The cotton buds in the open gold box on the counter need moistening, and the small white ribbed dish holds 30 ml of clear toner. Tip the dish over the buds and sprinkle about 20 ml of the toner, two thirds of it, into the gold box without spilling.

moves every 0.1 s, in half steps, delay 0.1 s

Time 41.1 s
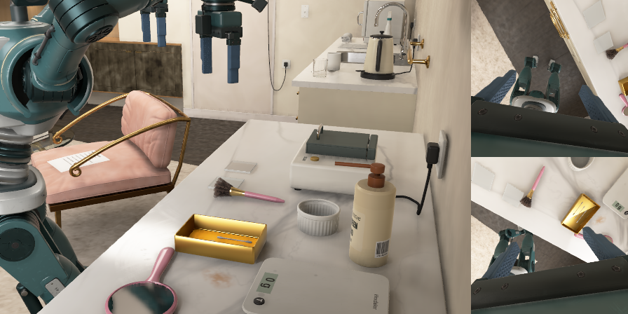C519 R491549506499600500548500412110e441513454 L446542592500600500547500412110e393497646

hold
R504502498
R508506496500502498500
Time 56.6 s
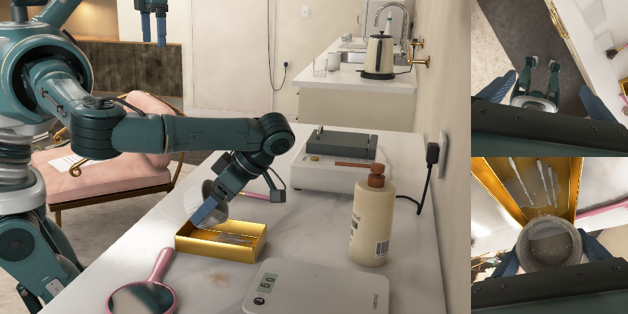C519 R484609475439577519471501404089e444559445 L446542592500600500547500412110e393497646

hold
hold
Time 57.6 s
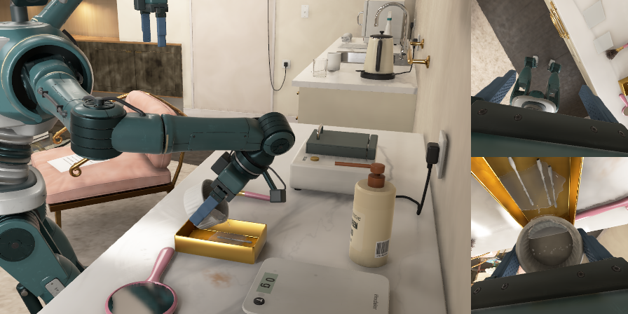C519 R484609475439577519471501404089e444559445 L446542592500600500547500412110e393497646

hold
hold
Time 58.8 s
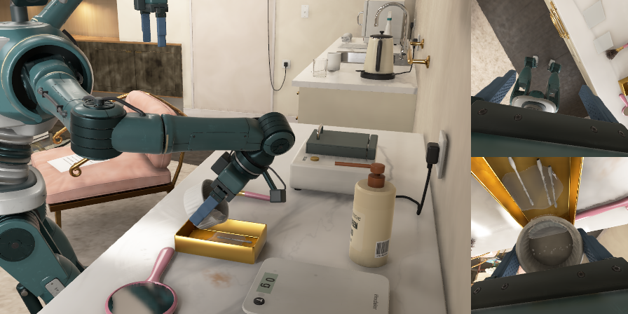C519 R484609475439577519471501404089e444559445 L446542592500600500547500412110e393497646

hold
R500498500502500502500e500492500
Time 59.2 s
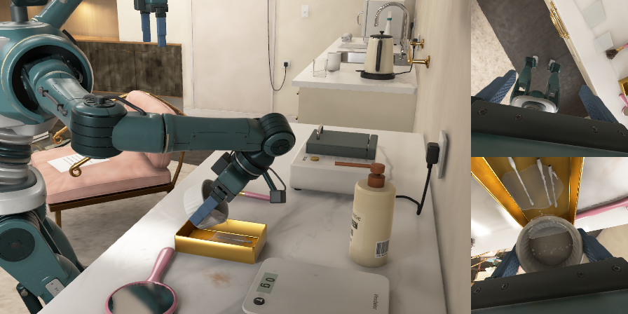C519 R484609475438576520471502404089e445558445 L446542592500600500547500412110e393497646

Re506492502
R500498500502500504500e504492500
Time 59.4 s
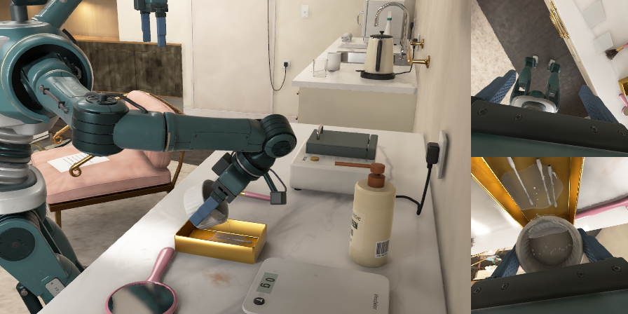C519 R484609474437575520471502404089e445558445 L446542592501600500547500412110e393497646

R498498500502500506500e508494502
Re508496502
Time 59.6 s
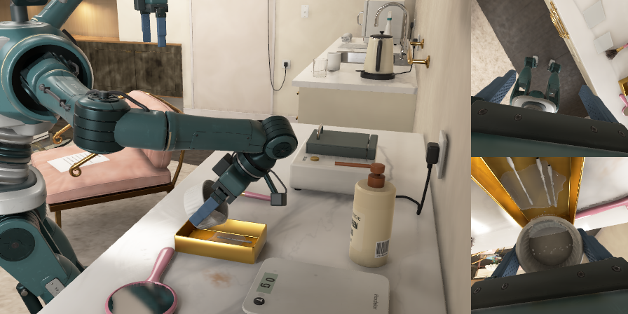C519 R484609474436574521471502404089e446557446 L446542592500600500547500412110e393497646

R500498500502500504500e508492504 Le500500500
R500500502502500506500e510494505
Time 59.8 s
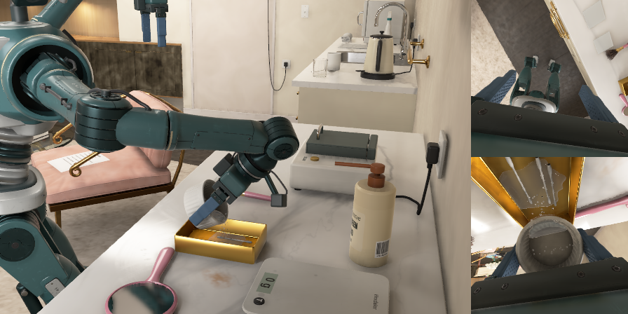C519 R483609474435573521471502404089e446556446 L446542592500600500547500412110e393497646

R502498502502500506500e512492507
Re512494505
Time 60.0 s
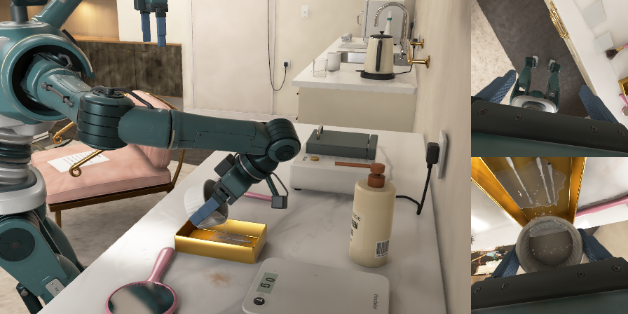C519 R484609475433571522471502404089e447555447 L446542592500600500547500412110e393497646

R502500498500500504500
R502500500502500504500e508500502
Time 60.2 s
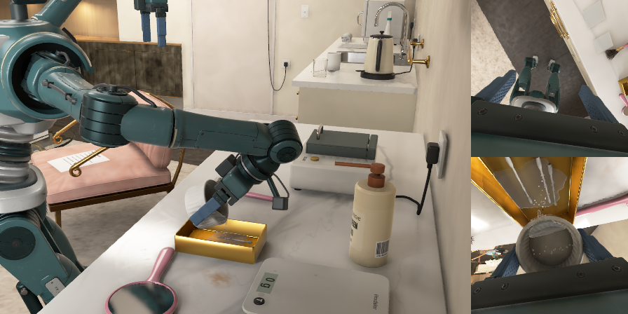C519 R484609475432571522471502404089e448554447 L446542592500600500547500412110e393496646

R500498500e506490504 Le500504500
hold
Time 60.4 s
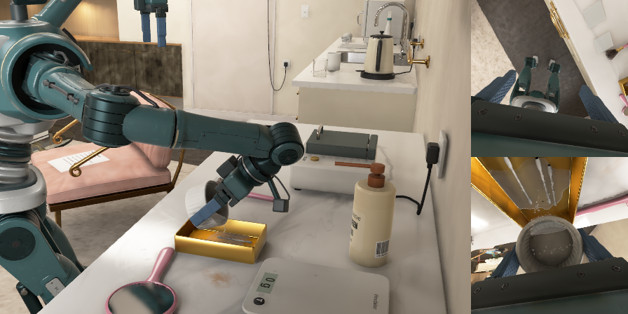C519 R484609474431569522471502404089e449555448 L446542592500600500547500412110e393496646

R500498500500500502500
hold
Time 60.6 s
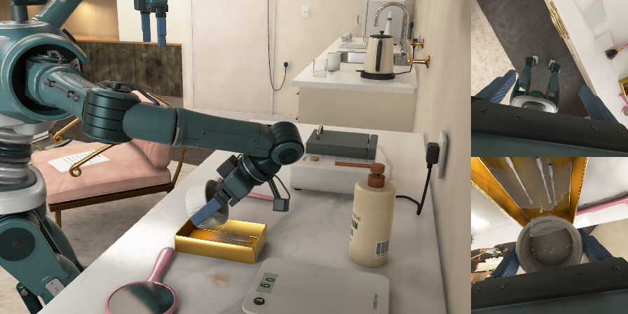C519 R484609474431569522471502404089e449553448 L446542592500600500547500412110e393497646

hold
hold
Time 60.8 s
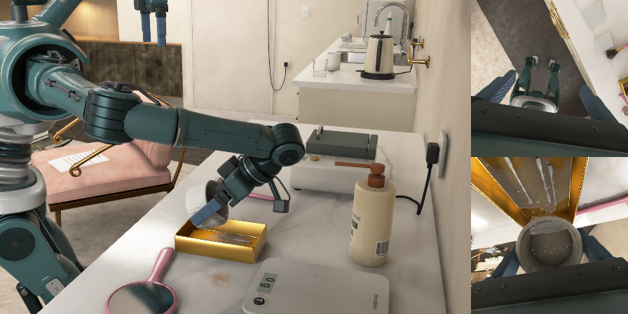C519 R484609474431569522471502404089e450554448 L446542592500600500547500412110e393497646

hold
hold
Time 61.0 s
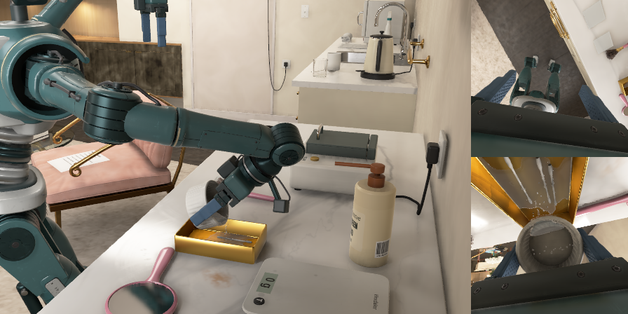C519 R484609475431569522471502404089e450554448 L446542592500600500547500412110e393497646

hold
hold
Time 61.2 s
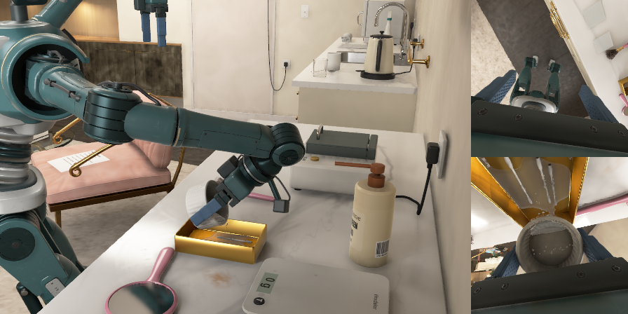C519 R484609475431569522471502404089e450554448 L446542592500600500547500412110e393497646

hold
hold
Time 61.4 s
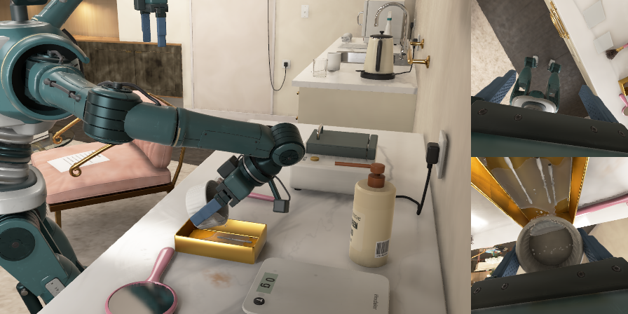C519 R484609475431569522471502404089e450554448 L446542592500600500547500412110e393497646

hold
hold
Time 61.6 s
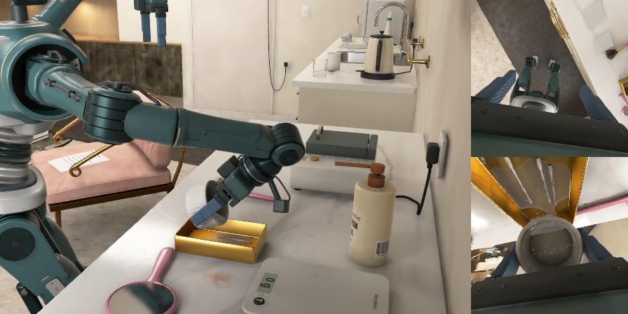C519 R484609475431569522471502404089e450554448 L446542592500600500547500412110e393497646

hold
hold
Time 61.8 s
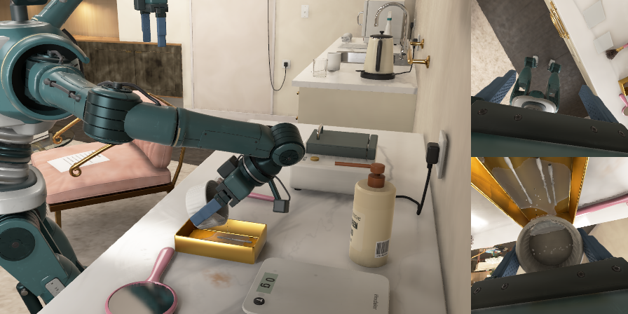C519 R484609474431569522471502404089e450554448 L446542592500600500547500412110e393497646

hold
hold
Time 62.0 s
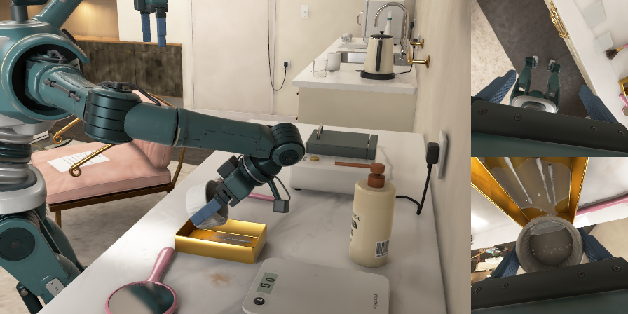C519 R484609474431569522471502404089e450554448 L446542592500600500547500412110e393497646

hold
hold
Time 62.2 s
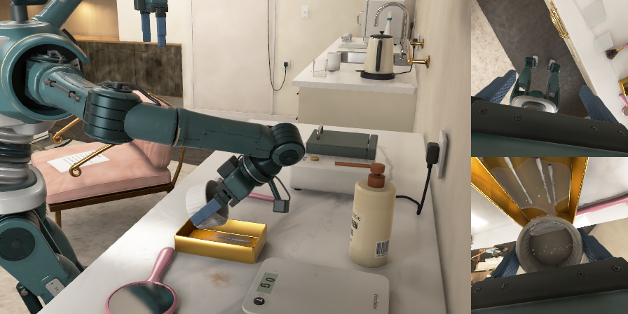C519 R484609474431569522471502404089e450554448 L446542592500600500547500412110e393497646

hold
hold
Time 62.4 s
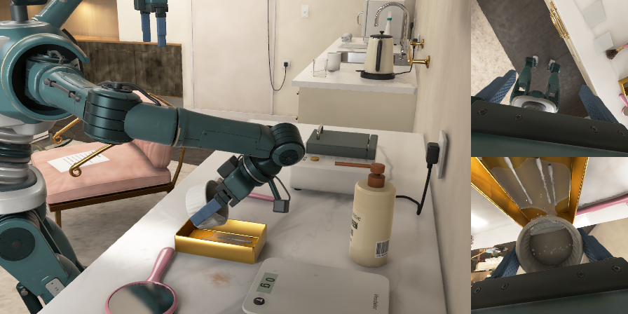C519 R484609474431569522471502404089e450554448 L446542592500600500547500412110e393497646

hold
hold
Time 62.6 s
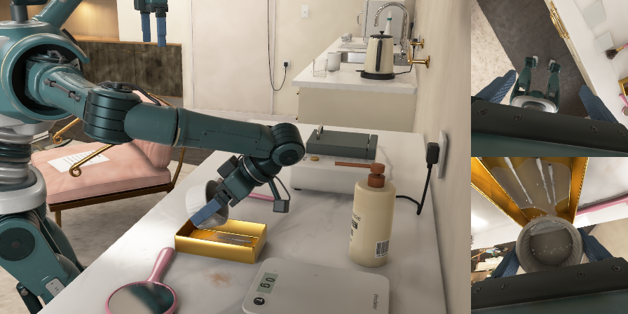C519 R484609474431569522471502404089e450554448 L446542592500600500547500412110e393497646

hold
R500498500500500498500
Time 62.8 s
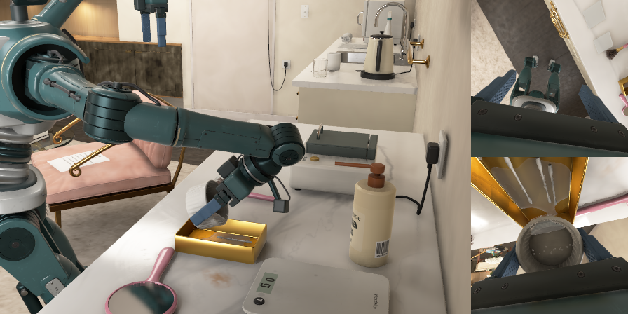C519 R484609474431569522471502404089e450554448 L446542592500600500547500412110e393497646

R500498500498500496500
R498498500498500492500
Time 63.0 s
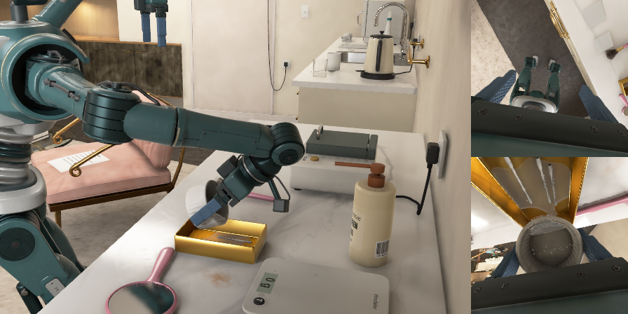C519 R484609474431569522471502404089e449554448 L446542592500600500547500412110e393497646

R498500500497500490500
R500500500495500486500
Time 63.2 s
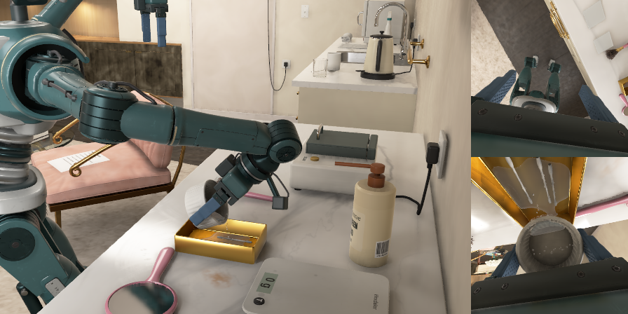C519 R484609474434572521471502404089e448553447 L446542592500600500547500412110e393497646

R500500500495500484500
R498500500495500480500
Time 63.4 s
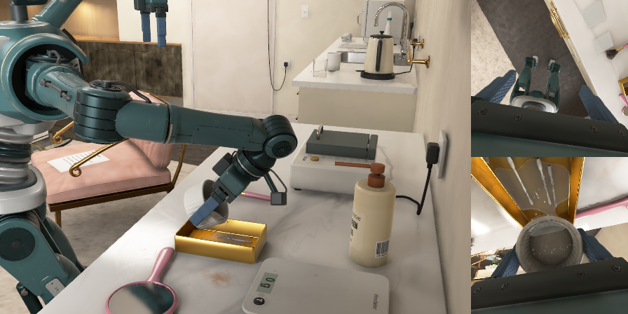C519 R484609475438576520471501404089e446553446 L446542592500600500547500412110e393497646

R498500500493500478500
R500500500491500475500
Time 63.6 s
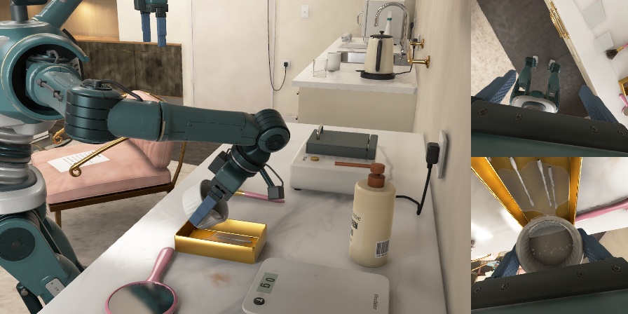C519 R483609474444581518472502404089e443552444 L446542592500600500547500412110e393497646

R500502500492500473500e463500480
R500502500492500473500
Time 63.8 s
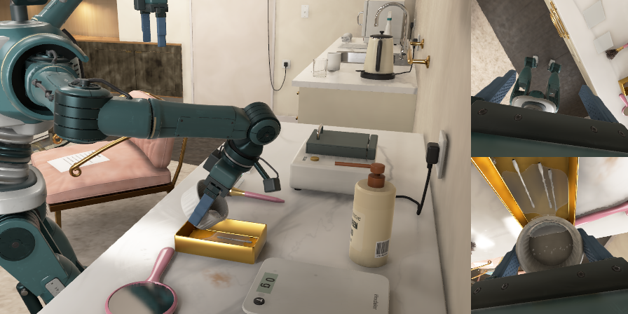C519 R483609475452587515472501404089e440551442 L446542592500600500547500412110e393497646

R502502498492500471500
R506502498492500469500
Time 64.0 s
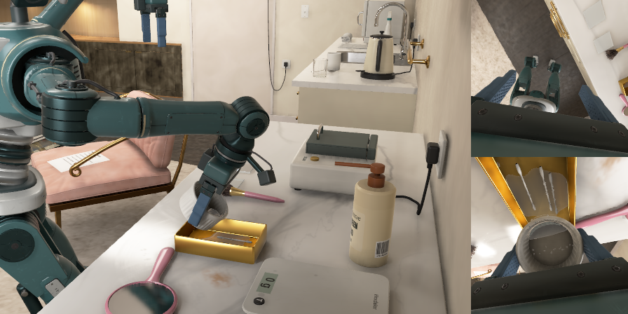C519 R483610474462592512472501404089e436552440 L446542592500600500547500412110e393497646

R508502498492500469500e463504486 Le500498500
R508500498492500469500
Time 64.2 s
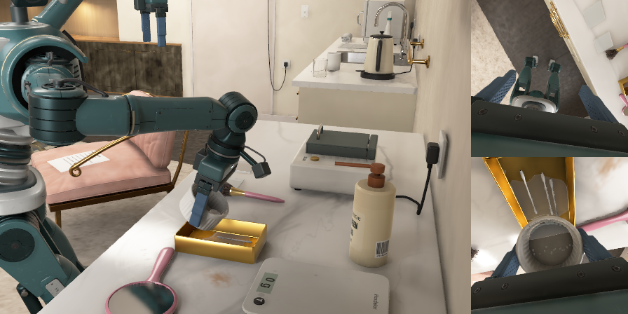C519 R484610474473596509472501404089e432551438 L446542592500600500547500412110e393497646

R506500498492500469500
R506500498490500471500
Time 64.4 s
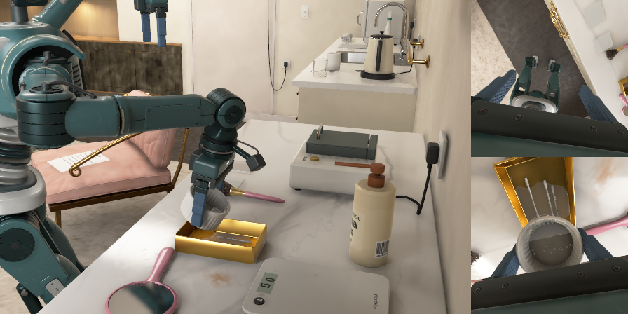C519 R485610474484599506472501404089e428552437 L446542592500600500547500412110e393497646

R506498498490500471500
R506498496492500471500
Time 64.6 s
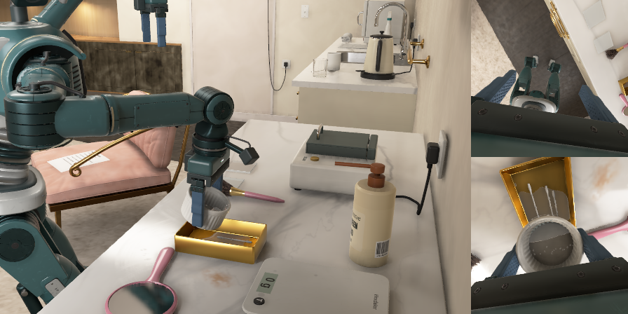C519 R486611474495600502472500404089e424552435 L446542592500600500547500412110e393497646

R506498498494500472500
R508498498494500474500
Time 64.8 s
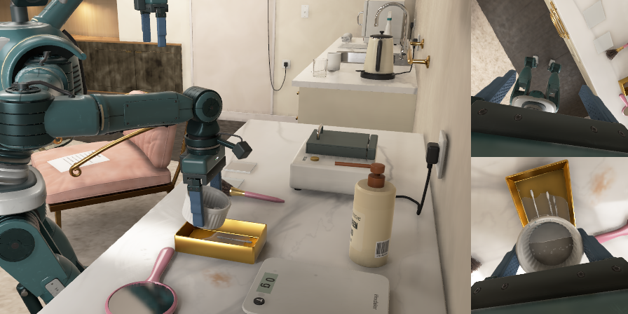C519 R487610474506600499472501404089e420551434 L446542592500600500547500412110e393497646

R510496501493500478500
R512496501493502480500
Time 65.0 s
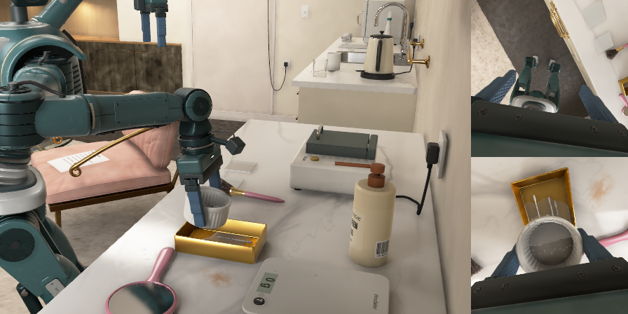C519 R487610473516599496472501404089e417551434 L446542592500600500547500412110e393497646

R516494503493500482500
R518492505495500484500e500506498
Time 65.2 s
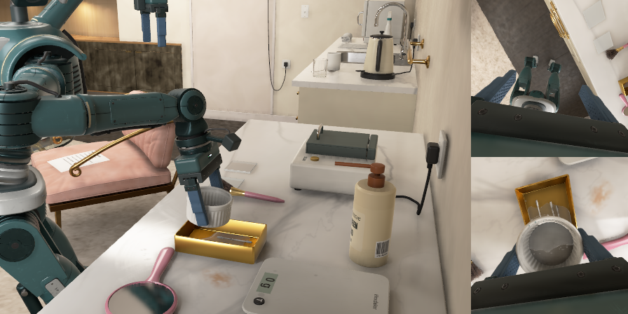C519 R489610474523597494472500404089e415551433 L446542592500600500547500412110e393497646

R522492507497500488500e508506498
R526492508496500492500e518502503
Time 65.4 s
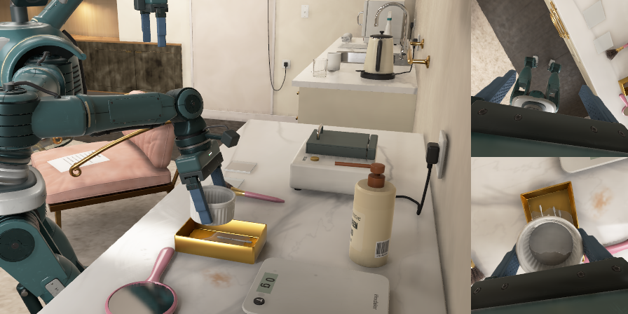C519 R491609474528596492472500404089e415551433 L446542592500600500547500412110e393497646

R529492510498500494500e526500506
R533492512e532500506
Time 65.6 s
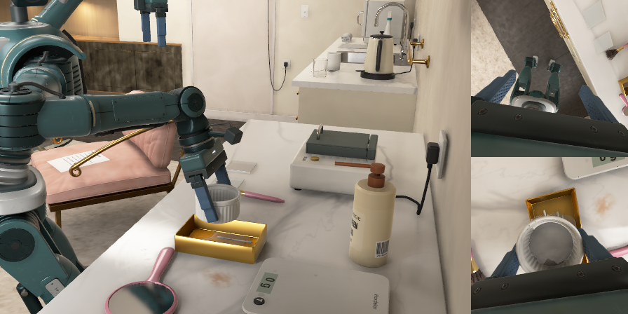C519 R494608475531595491472500404089e417552434 L446542592500600500547500412110e393497646

R537492512e540500508
R543490515e543502513
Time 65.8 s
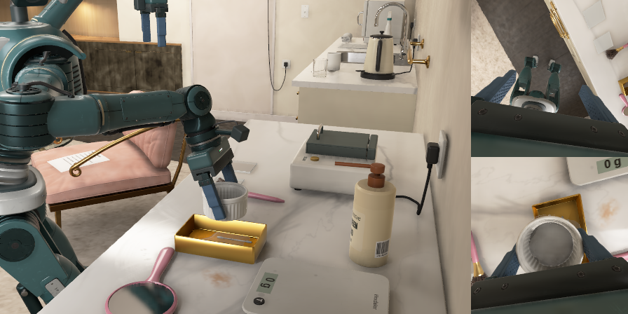C519 R498608476532594491472500404089e420552434 L446542592501600500547500412110e393497646

R547490517
R549492515
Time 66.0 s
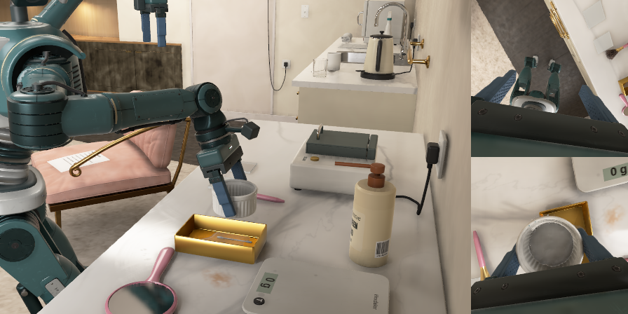C519 R503607478532594491472500404089e425552436 L446542592500600500547500412110e393497646

R551494515
R555494515
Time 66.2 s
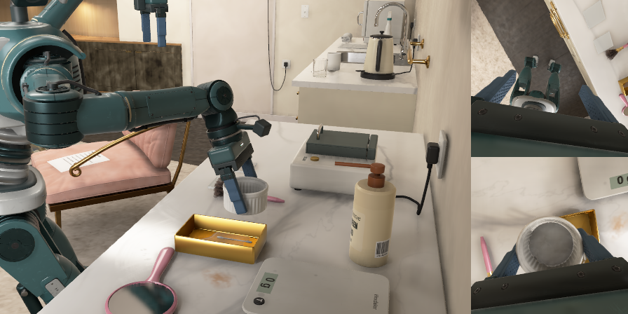C519 R508606480531594491472500404089e430552437 L446542592500600500547500412110e393497646

R557494515
R557496515
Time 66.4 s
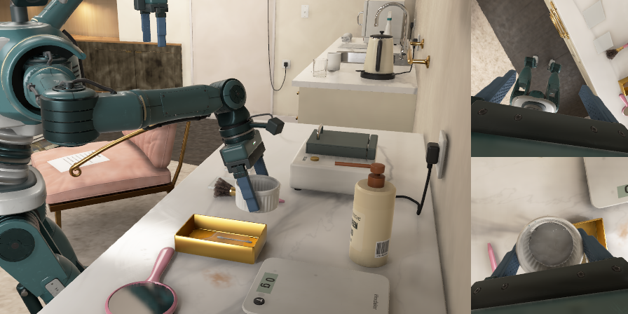C519 R514606481531595491472500404089e436552440 L446542592501600500547500412110e393497646

R555500515
R553504515
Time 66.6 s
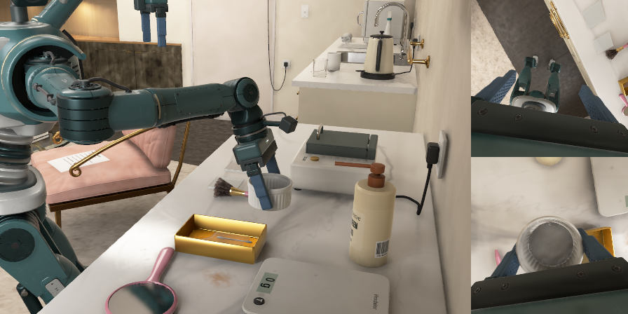C519 R520606483531595491472500404089e441552443 L446542592501600500547500412110e393497646

R551506515
R551508515
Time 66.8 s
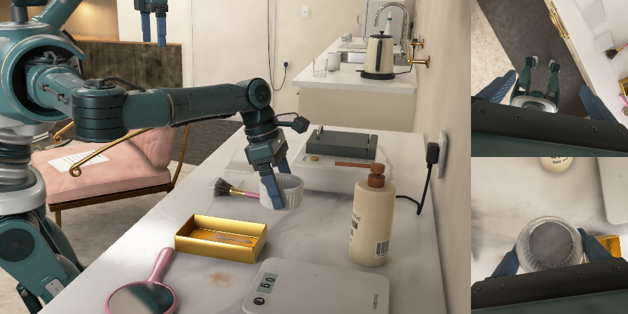C519 R526607485531595491472500404089e446552446 L446542592501600500547500412110e393497646

R549510515
R545514515e536498528
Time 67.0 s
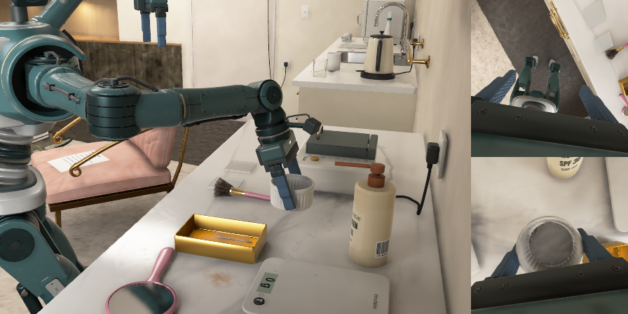C519 R532608486531595491472500404089e450552449 L446542592501600500547500412110e393497646

R541518513e534498528
R535520510e528500526
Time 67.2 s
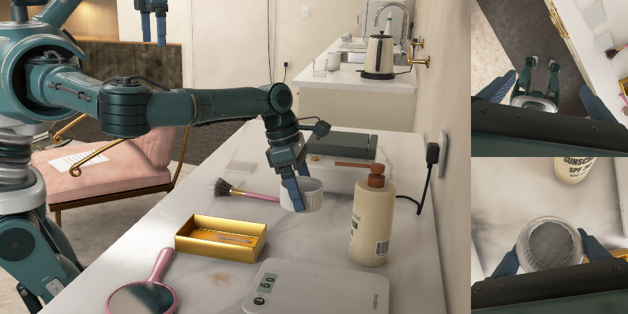C519 R537610488531595491472500404089e454552452 L446542592501600500547500412110e393497646

R529522510
R526524508
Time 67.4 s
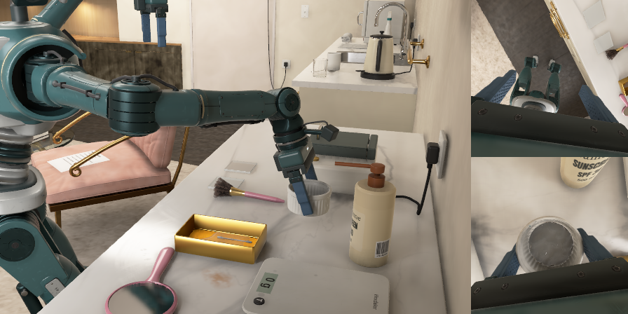C519 R540612489532594491472500404089e458552455 L446542592500600500547500412110e393497646

R520524505
R516524505
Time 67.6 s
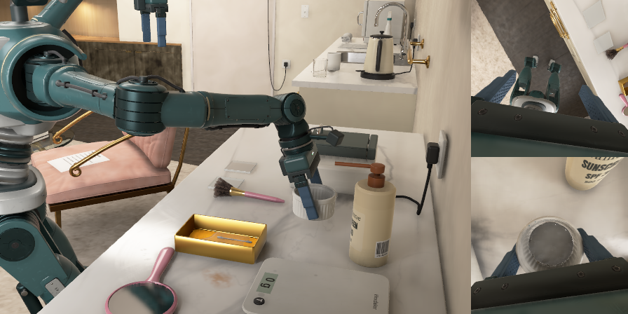C519 R543615489532594491472500404089e460553458 L446542592500600500547500412110e393497646

R512524505
R508524502
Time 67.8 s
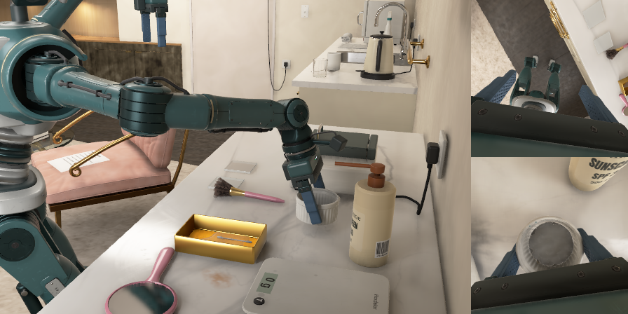C519 R545618490532594491472500404089e461554459 L446542592500600500547500412110e393497646

R504520502
R500518502
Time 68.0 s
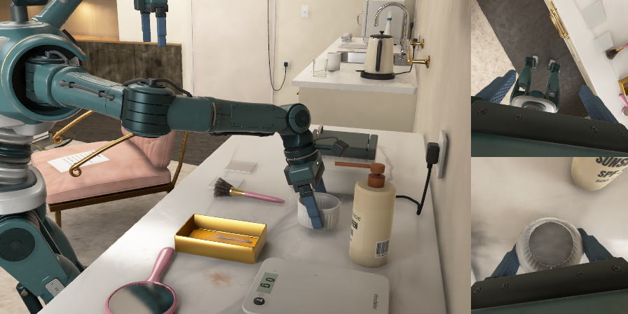C519 R546620490532594491472500404089e462555460 L446542592500600500547500412110e393497646

R500516500
R500510500
